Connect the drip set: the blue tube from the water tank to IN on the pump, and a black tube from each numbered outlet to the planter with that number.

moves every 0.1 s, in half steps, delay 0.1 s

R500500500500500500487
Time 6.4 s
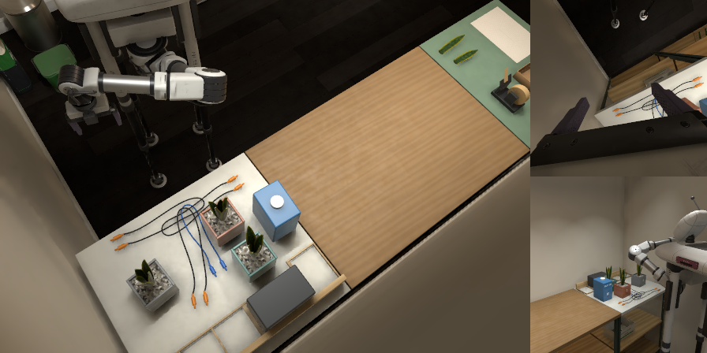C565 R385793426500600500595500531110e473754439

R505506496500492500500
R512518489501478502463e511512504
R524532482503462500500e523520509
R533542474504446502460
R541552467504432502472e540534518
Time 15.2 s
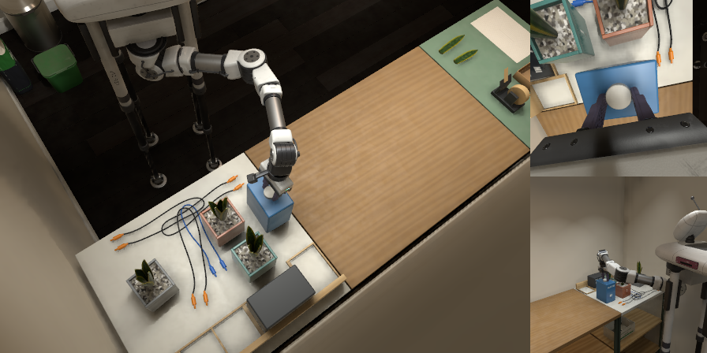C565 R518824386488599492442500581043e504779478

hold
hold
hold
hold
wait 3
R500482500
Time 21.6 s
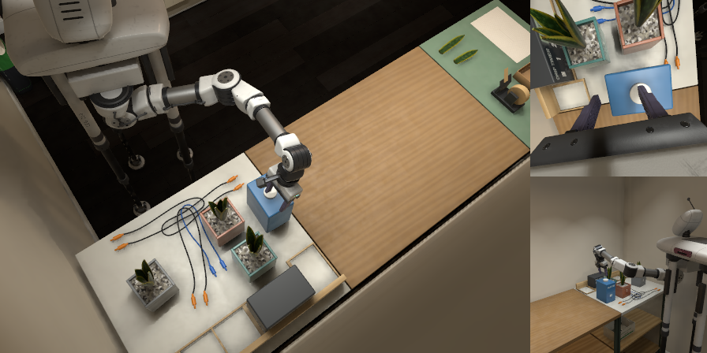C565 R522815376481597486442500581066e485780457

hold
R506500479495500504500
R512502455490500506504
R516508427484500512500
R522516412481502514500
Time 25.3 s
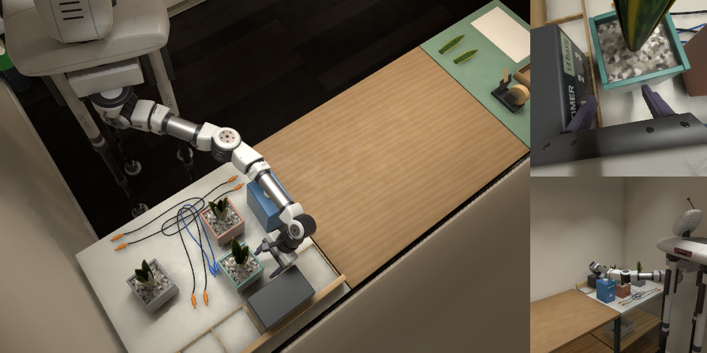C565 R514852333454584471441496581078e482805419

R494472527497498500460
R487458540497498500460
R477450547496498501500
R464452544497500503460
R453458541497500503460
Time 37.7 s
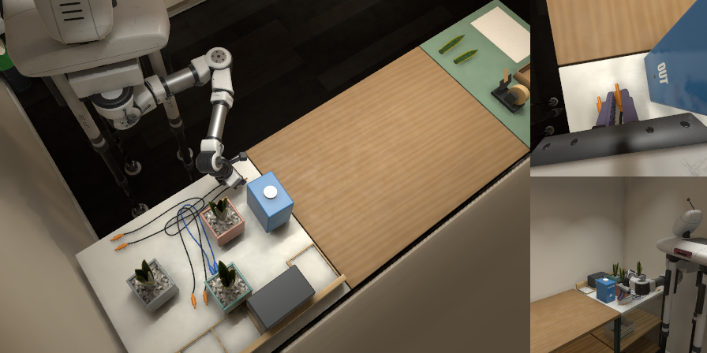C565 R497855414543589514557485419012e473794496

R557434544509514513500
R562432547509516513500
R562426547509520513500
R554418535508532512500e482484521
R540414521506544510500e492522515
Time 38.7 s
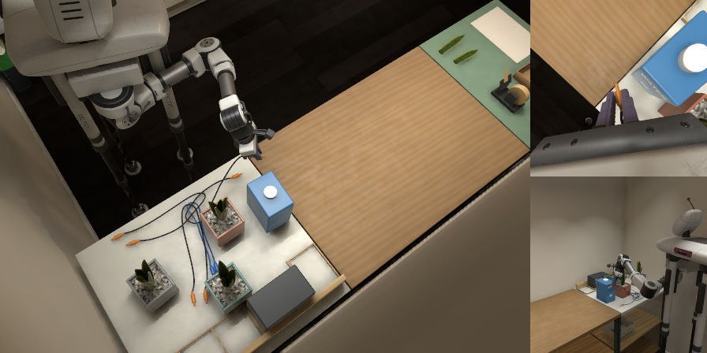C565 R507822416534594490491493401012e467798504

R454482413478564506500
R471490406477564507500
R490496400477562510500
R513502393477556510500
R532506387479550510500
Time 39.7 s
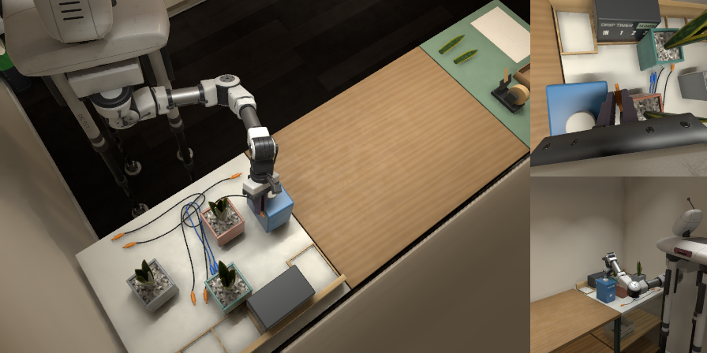C565 R513823360500587451424468443012e483807470

R529550403502502490500
R519568415501502489500
R509576426499500490500
R503578436499500493500
R498578443500500494500
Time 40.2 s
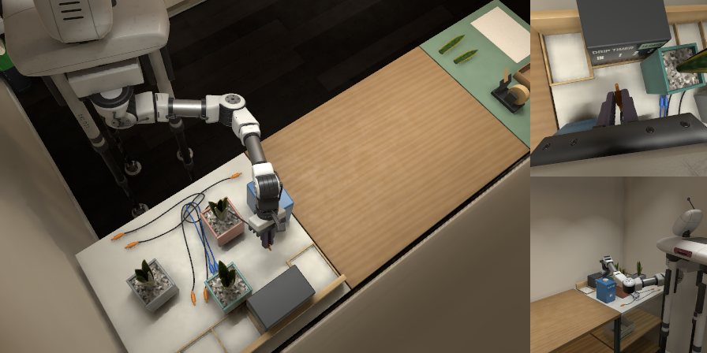C565 R516840341505587451421474444012e486811453

R496576450500500494500e494540466
R496572456499498496500
R497560466499498496500
R499546474
R497526484497500497500
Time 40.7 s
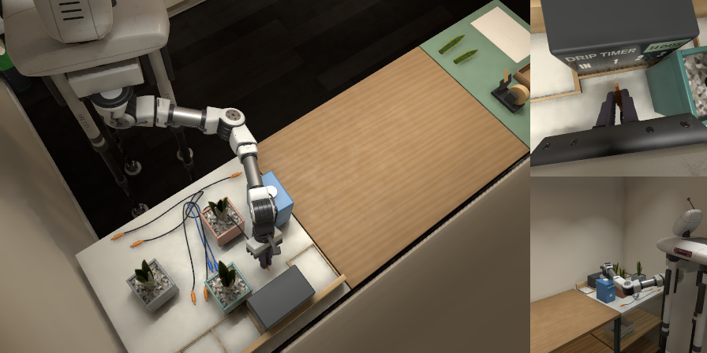C565 R516855332508587452421476444012e484818446

hold
hold
hold
hold
hold
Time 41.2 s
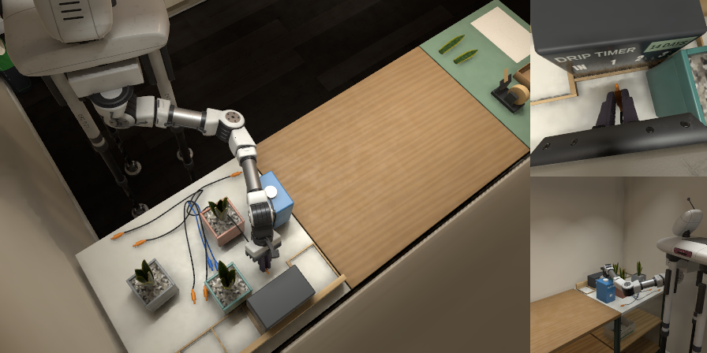C565 R515856331509587451421476444012e484819446

hold
hold
hold
hold
hold
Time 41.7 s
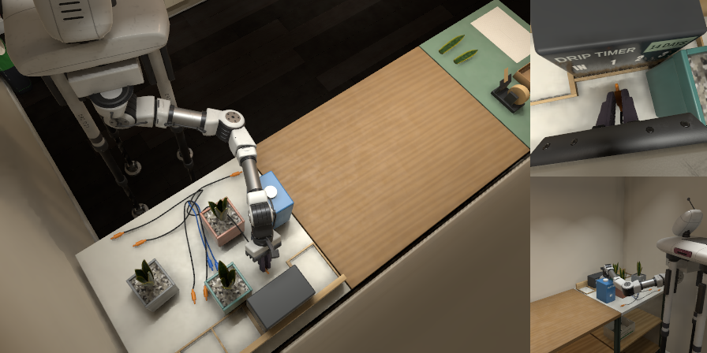C565 R515856331509587451421476444012e484819446

hold
hold
hold
hold
R509502486501500502500
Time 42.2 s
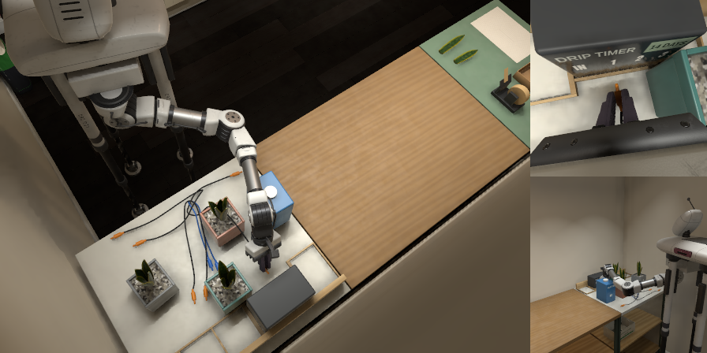C565 R515856331509587451421476444012e484819446

R519504476
R519504470501500502500
R517504474
R516500478
R514500483
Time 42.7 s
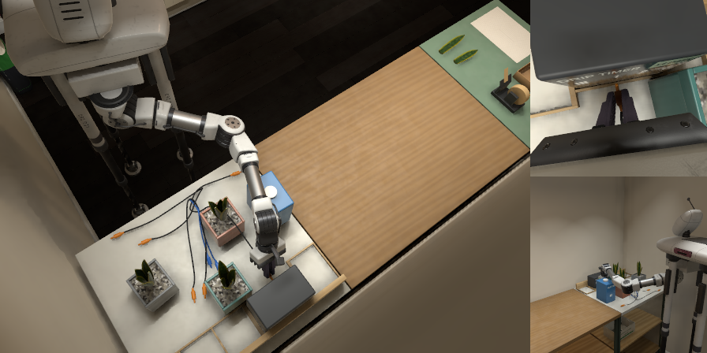C565 R519856325508587452421476444012e484817438

R512500484
R511502485
hold
hold
hold
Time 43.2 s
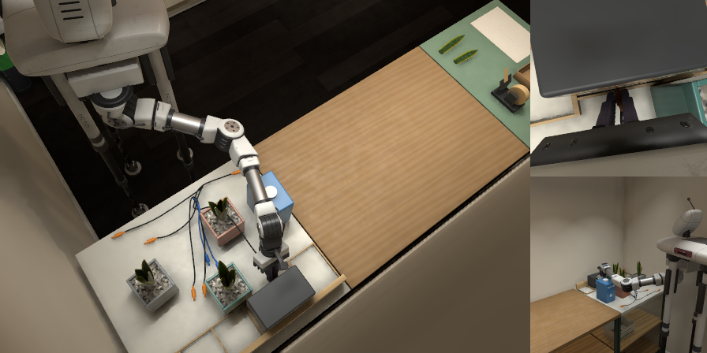C565 R521857323507587452421476444012e484817435

hold
R506500492
R509500486
R511500485
R512502484
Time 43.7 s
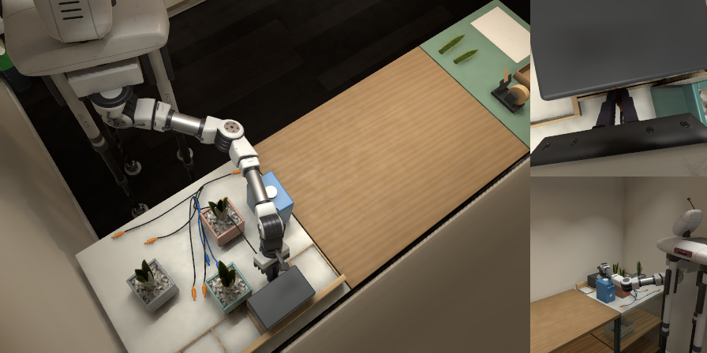C565 R522857322507588453421476444012e484816433

R511502485
hold
R505500493
R502500499
hold
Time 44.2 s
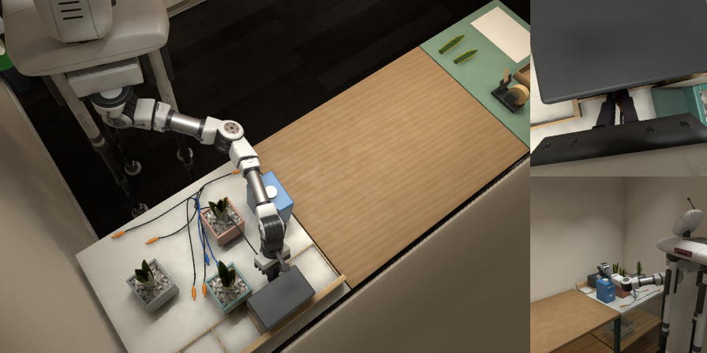C565 R522857322507588452421476444012e484816433

R502500499
hold
hold
hold
hold
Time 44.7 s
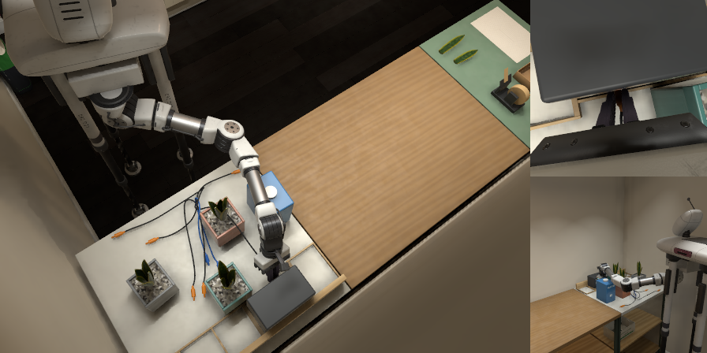C565 R522857322508587452421476444012e484816434

hold
hold
hold
hold
hold
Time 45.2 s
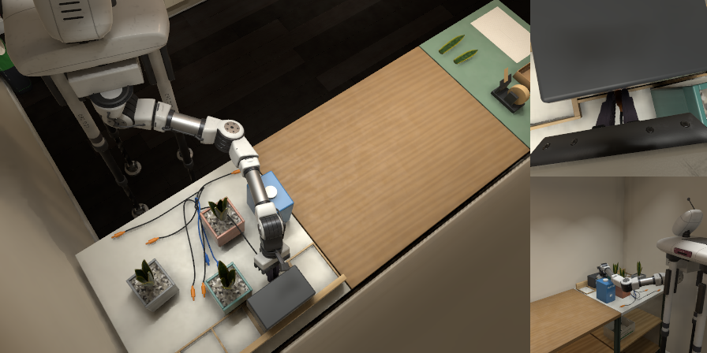C565 R522857322508587452421476444012e484816434

hold
hold
hold
hold
hold
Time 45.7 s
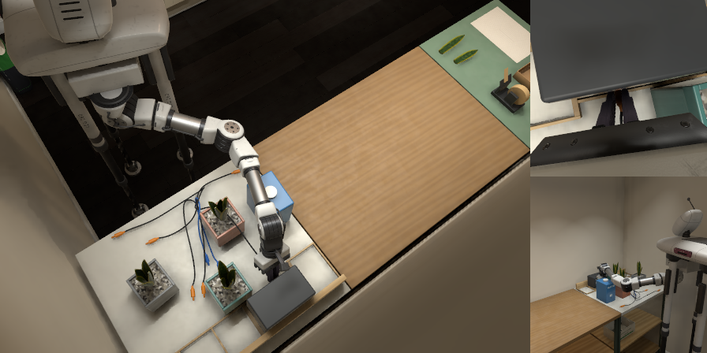C565 R522857322508587452421476444012e484816434

hold
hold
hold
hold
hold
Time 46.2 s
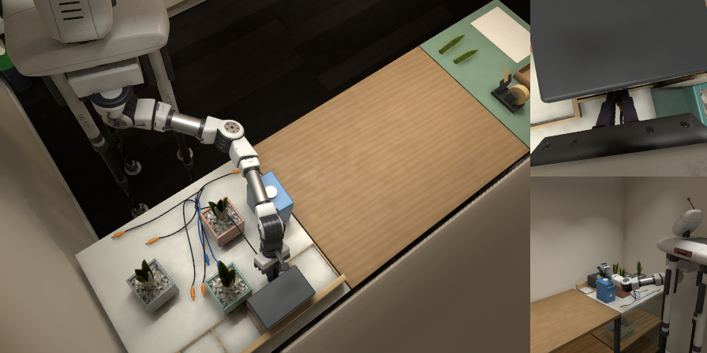C565 R522857322508587452421476444012e484816434

R500500500499500498514
R500500500500500500500
hold
hold
hold
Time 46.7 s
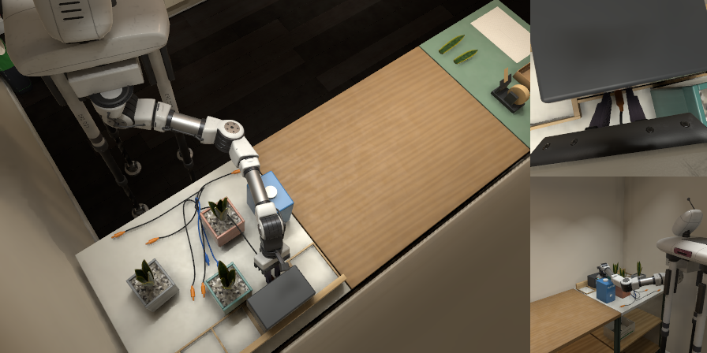C565 R522857322508587452421476444026e484816434

hold
hold
R499482511
R497460524500500500504
R494438539
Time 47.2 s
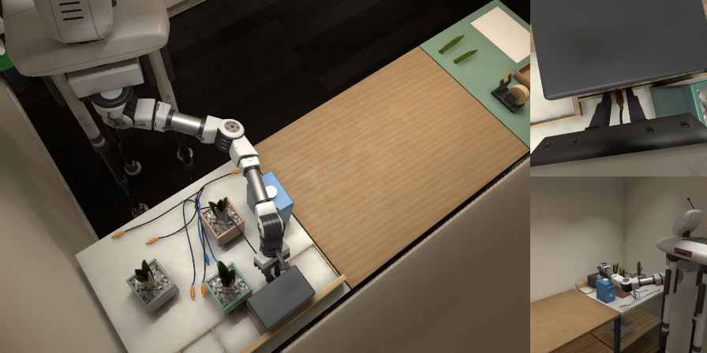C565 R522852325508587452421476444027e485815436

R491428548501500502503
R488420556504500505500
R484414561505502503500
R483414568507502505500
R479416574507502505500
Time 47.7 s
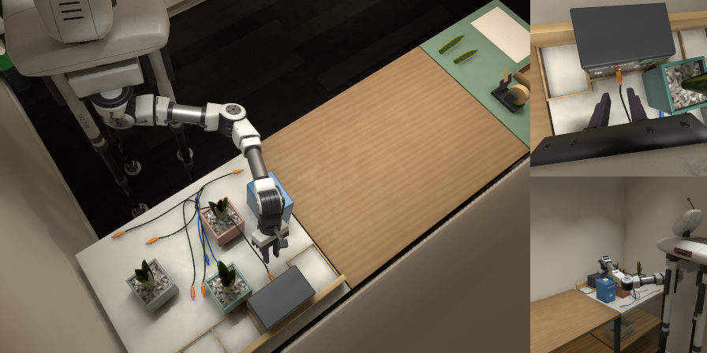C565 R518833339506589454421476443029e487806448

R479426585507500505505
R476436595507500505500
R472448604505498506500
R465458612505498506500
R458470616507498505500e480502587
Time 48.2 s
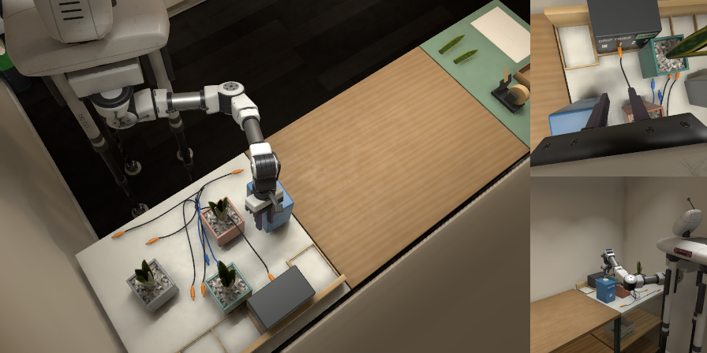C565 R512818363503591458423476441034e485800467

R452478616510496502497
R441486612514496501500
R433492609516494500500
R425500603519494497500
R418510595520492496500
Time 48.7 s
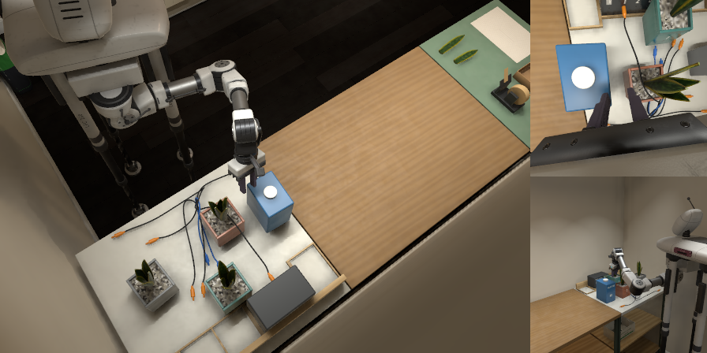C565 R495815393507595470426485435031e477799488

R411522580520492496500e455454576
R406530566519492494500e459458565
R408536546516494494500e472474541
R416538528512494495500
R432536514507496496500
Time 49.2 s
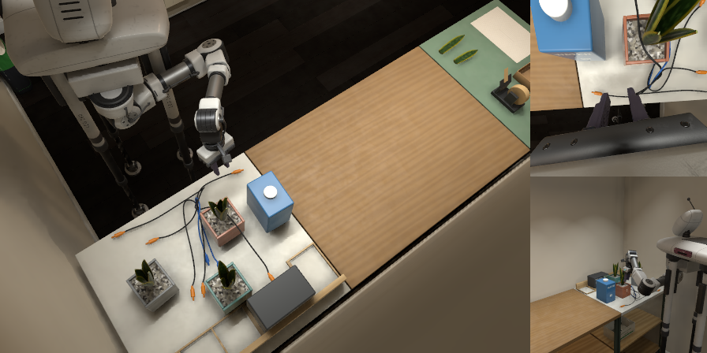C565 R473823406514598484430498429031e469793501

R451530505506498498500
R474516501
hold
hold
hold
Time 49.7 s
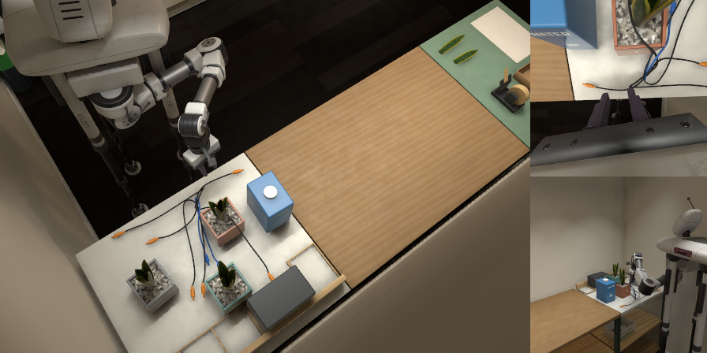C565 R468826406515598485430500429031e469793501

R517504498501486502500
R534512497503472500500
R553520497507456499500
R561528500507444496500
R559536507508436491500
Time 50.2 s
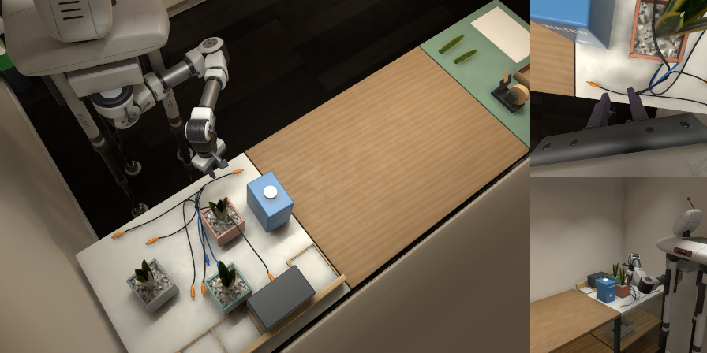C565 R477829406518598494452503412031e471789498

R549542513507434483500e505458482
R537550521511432480500e506438473
R526554527514430477500
R510552533516436476500e516458457
R494548539513446475500e509456465
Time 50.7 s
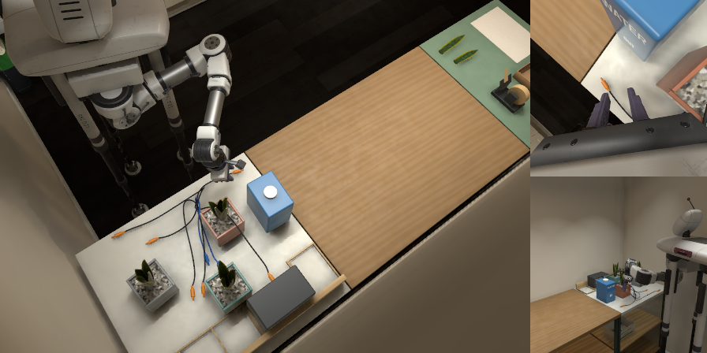C565 R486842411531593518510516402031e474778490

R487546543509460477500e503464479
R487548540504472480500e502488490
R496546532502484487500
R506538522
R506522510502498499500
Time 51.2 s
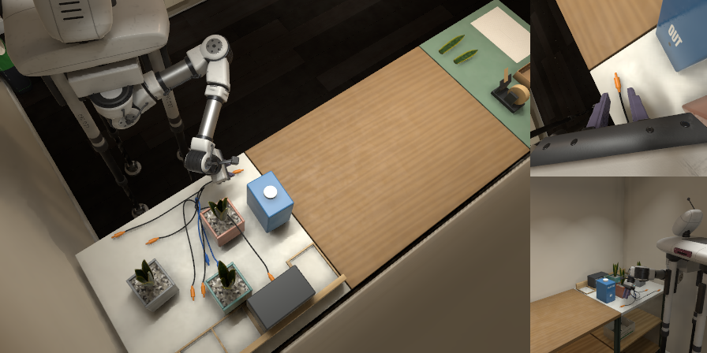C565 R485853420539587530534517407031e474776488

hold
R500500500
R500500500
hold
R503508503
R509524508500502500500
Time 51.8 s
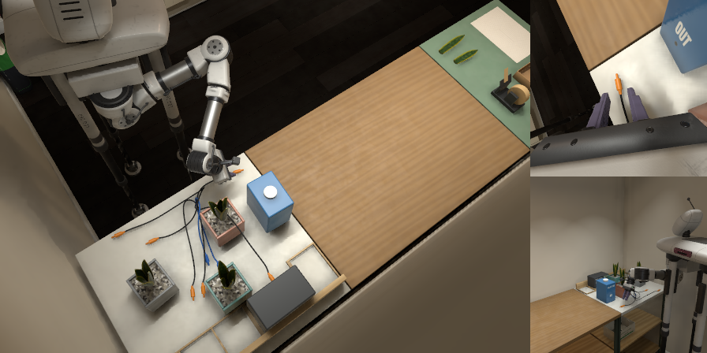C565 R485855421539587531534517408031e474776488

R516536512
R519540515500502500500
R517538514500502500500
R515532511
R511522506
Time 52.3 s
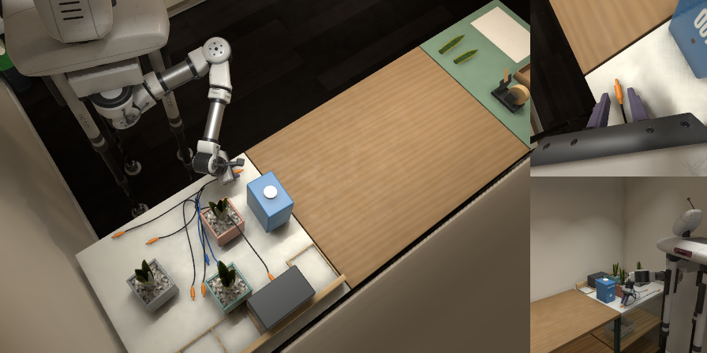C565 R489864424539587530533518407031e474781490

R505512503
hold
hold
R500498500500500500469
hold
hold
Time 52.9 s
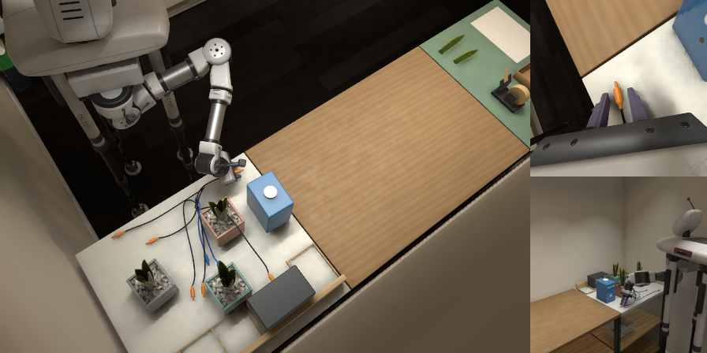C565 R490865424539587530533518407031e474781491

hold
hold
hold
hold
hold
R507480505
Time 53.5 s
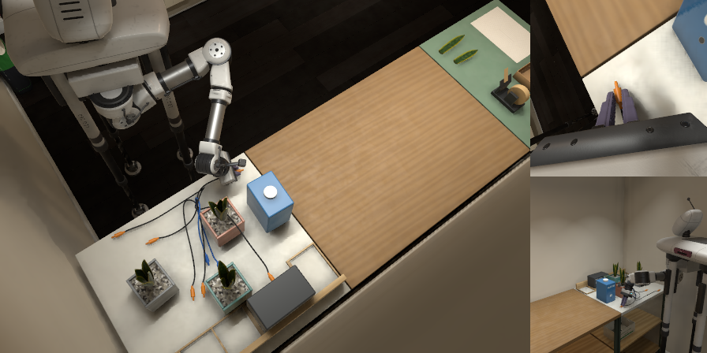C565 R490865424539587530533518407013e474781491

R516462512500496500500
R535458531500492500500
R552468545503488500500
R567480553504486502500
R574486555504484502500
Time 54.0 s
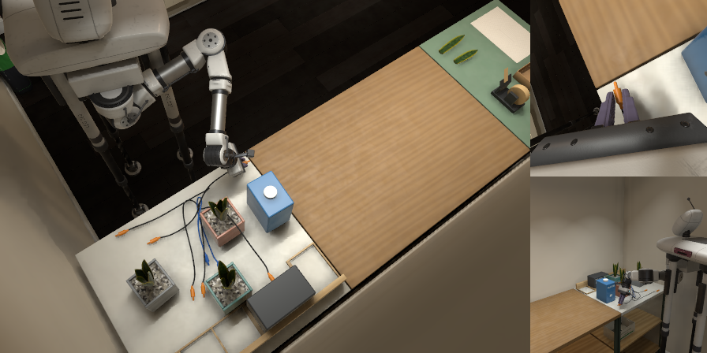C565 R502857434535587535540519411004e469776497

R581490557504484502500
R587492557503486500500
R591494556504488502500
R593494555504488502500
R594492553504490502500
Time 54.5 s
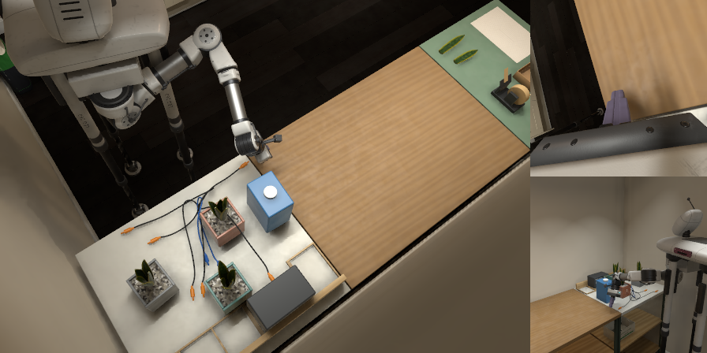C565 R522855446530586541550523416000e467775499

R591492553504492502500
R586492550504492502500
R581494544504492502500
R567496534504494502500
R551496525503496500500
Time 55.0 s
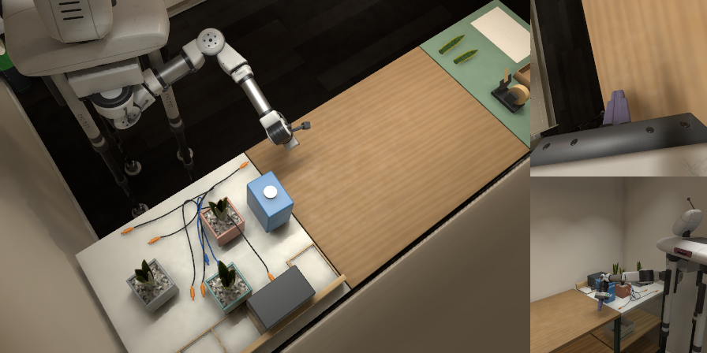C565 R544853459524585546555527421000e470777496

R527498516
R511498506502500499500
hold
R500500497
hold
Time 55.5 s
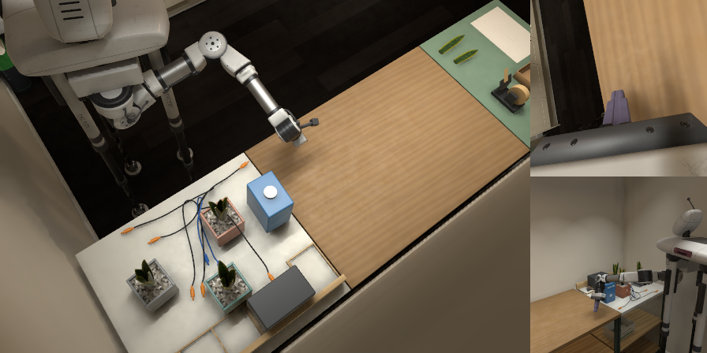C565 R546853460524585547556528422000e471778494

hold
R482500489499498498532
R462498475
R440498462497498500500
R425498454496496498500e492496509
R411500447496494498500
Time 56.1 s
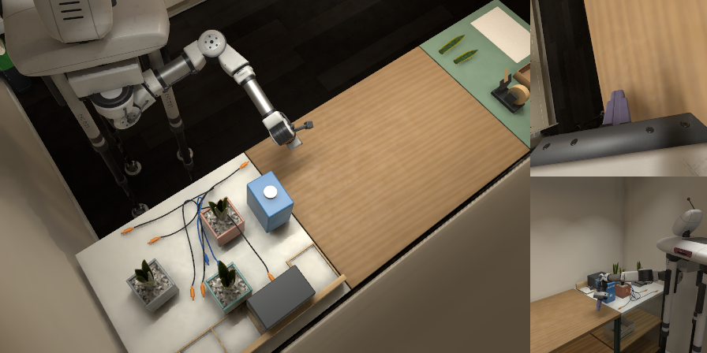C565 R536853453524586546557525422019e470776496

R403500441496494495500
R399500439496494495500
R399502436496494498500
R402504437496496498500
R408506440496496498500
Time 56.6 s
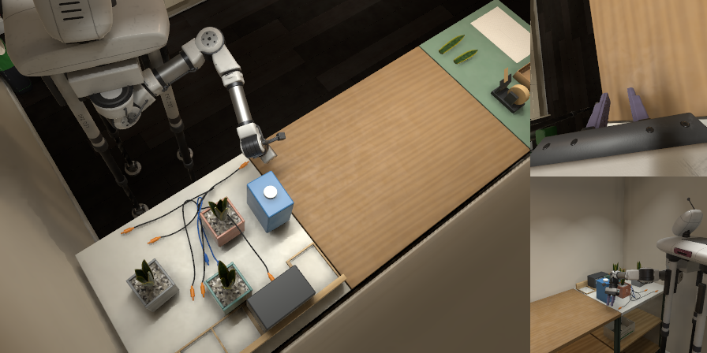C565 R511853438525586544562521424032e470775495

R416506446496496498500
R424506452496494498500
R439504463
R455504473
R477502486
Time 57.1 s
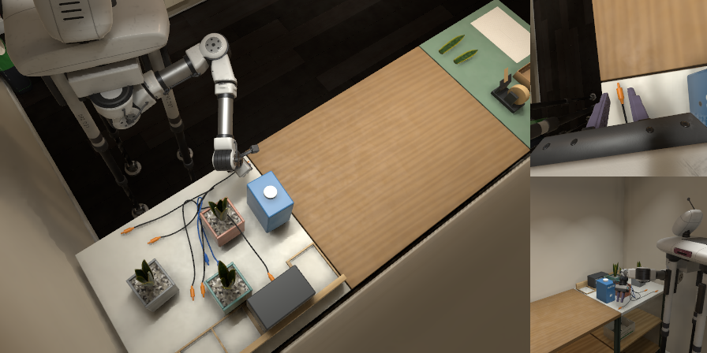C565 R495854428526587543564517425032e474776489

R490502495
hold
hold
hold
R505516506e501516510
R511532512
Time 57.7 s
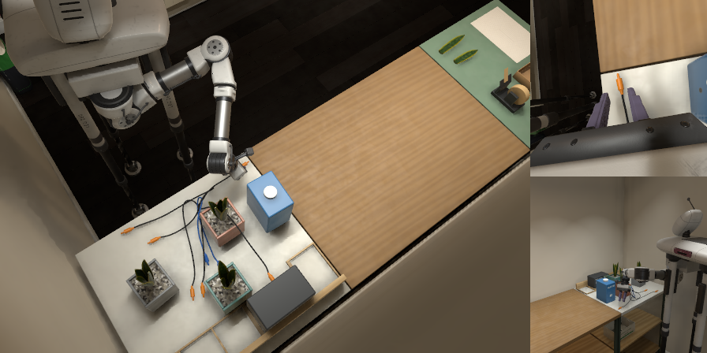C565 R493855427525587542564518425032e474777488

R513542518
R514540519
R512536516
R508528512
R505516506
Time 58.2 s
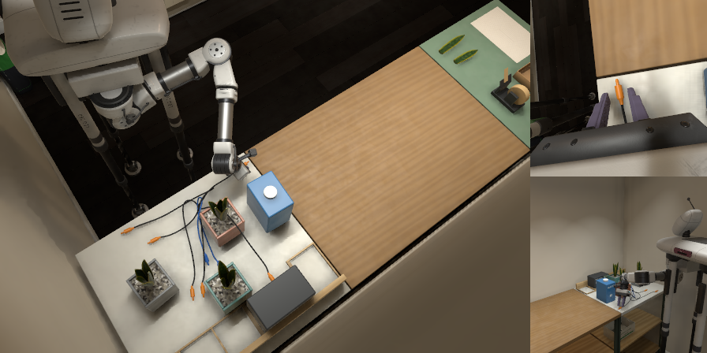C565 R496864431525587543564518426032e474782491

hold
hold
R500498500499500498468
hold
hold
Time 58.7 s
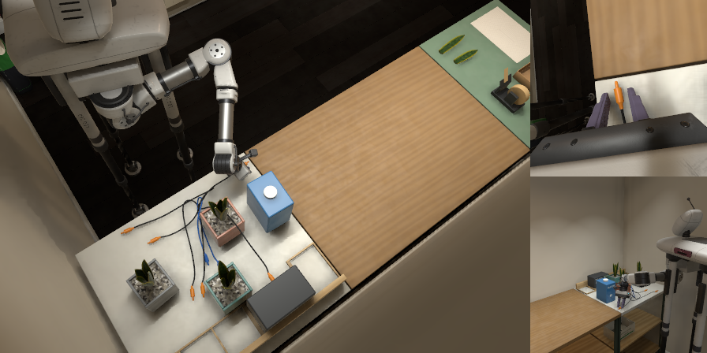C565 R496865432526587542564517425029e474782491

hold
hold
hold
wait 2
R508486506
R520472514501502502500
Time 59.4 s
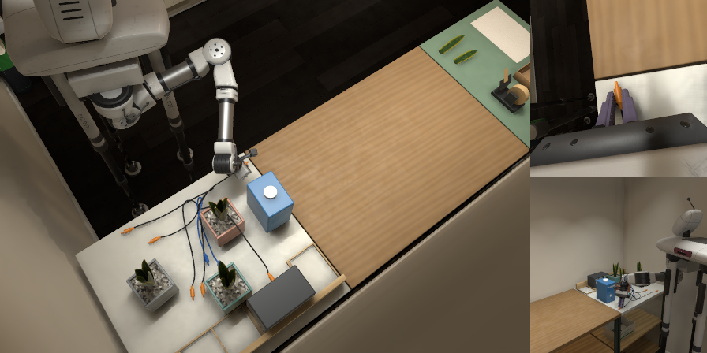C565 R496865432526587542564517425012e474782492

R535468525
R546476532501504502500
R554482535501504502500
R557484538503504500500
R558488539503504500500
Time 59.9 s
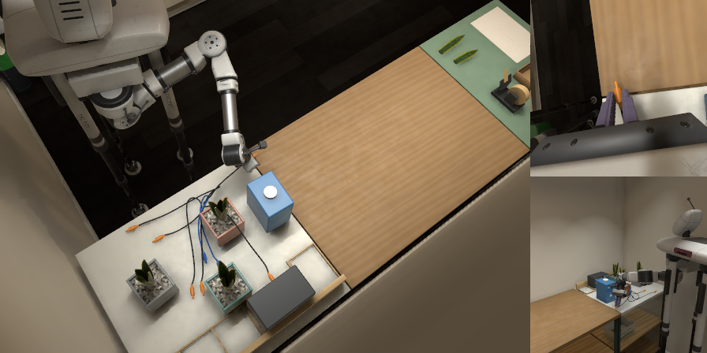C565 R508858439526587542562519424012e469777496

R557492541503504500500
R550494536501504502500
R539494530
R522496516
R510500505
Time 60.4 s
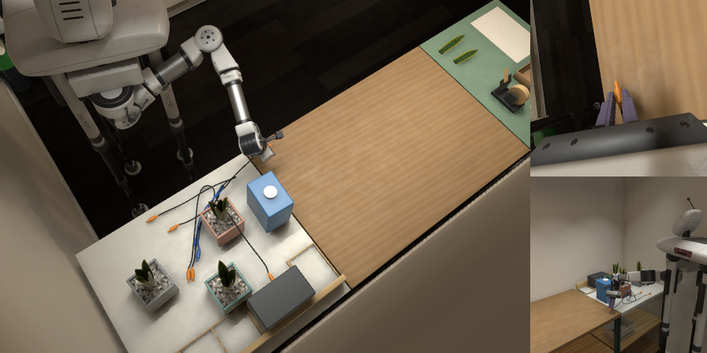C565 R519857447526587543560520423012e467776499

hold
R500500500
hold
hold
hold
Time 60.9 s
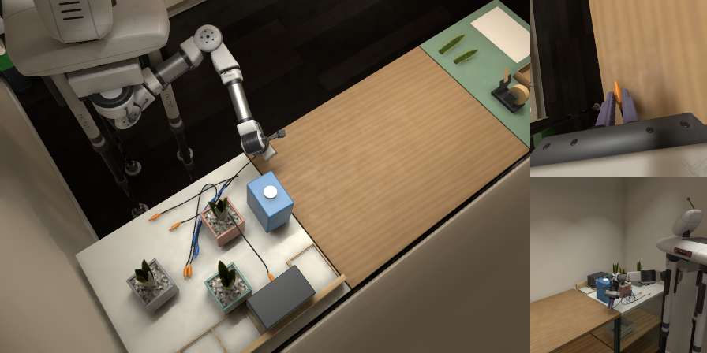C565 R519857447526587543560520423012e467776499

hold
Re501510502
Re501530510
Re500552516
Re499566520
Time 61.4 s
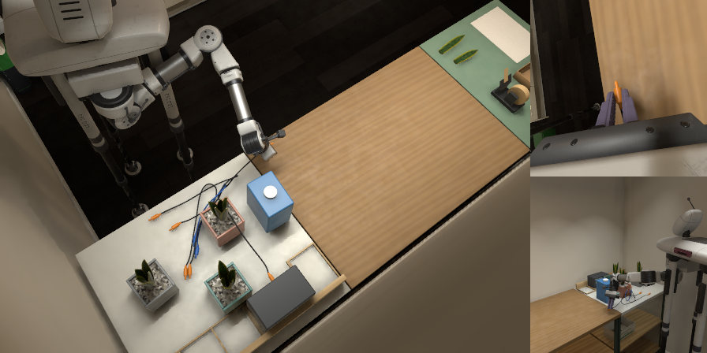C565 R519857447526587543560520423012e467781501

Re499564514
R499500498e498560513
R496488490501506502500e505522496
R490470477504512505500e506470489
R483450462504522507500e509430477
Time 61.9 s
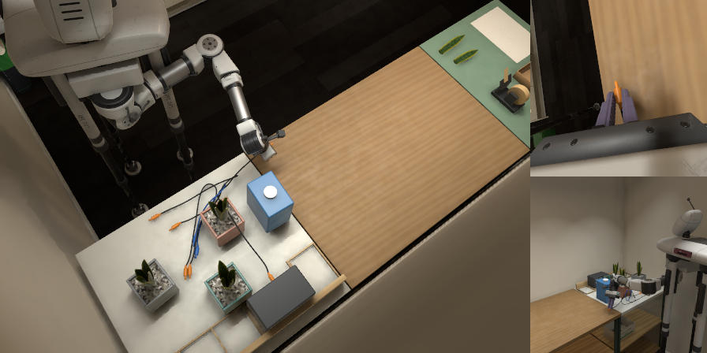C565 R519855446526587543558521421012e468789502

R475440450501534510500e501434483
R468432445496544514500
R462432448493550517500
R461438452490554516500
R459444453490556516500e489518520
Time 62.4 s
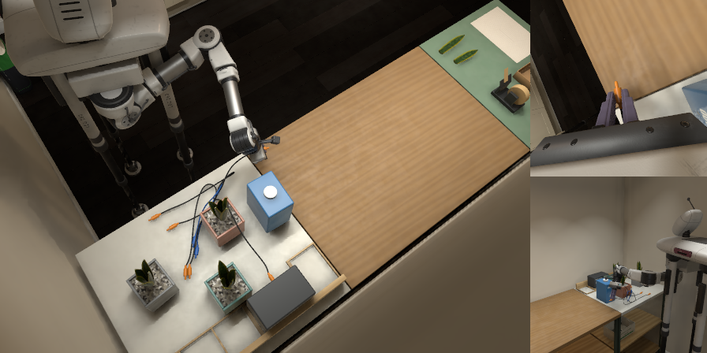C565 R511840434530590531525524406012e466777502

R460450458492558518500e500562518
R462456462493556522500e509576508
R463460466496556522500e507548505
R462462469496556522500e502504499
R464466471497554521500e499480498
